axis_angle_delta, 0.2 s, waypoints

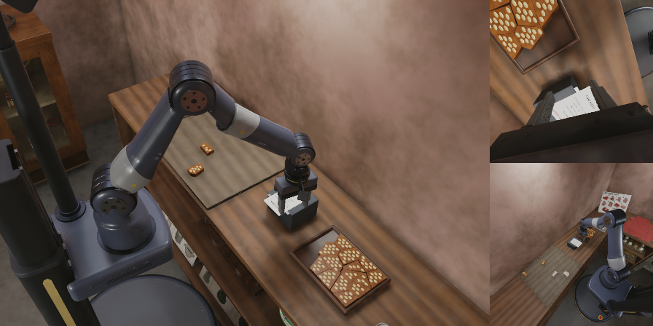R 511 -170 120, 0 -1 -100, -99 12 0, 65. Base. Camera -34 -854 1130, 35 63 -69, 87 -49 0

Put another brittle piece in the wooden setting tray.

position: -0.7 1.9 0.0; rotation: 0.00 0.00 1.00 9.0
base: 0.0 0.0 0.0
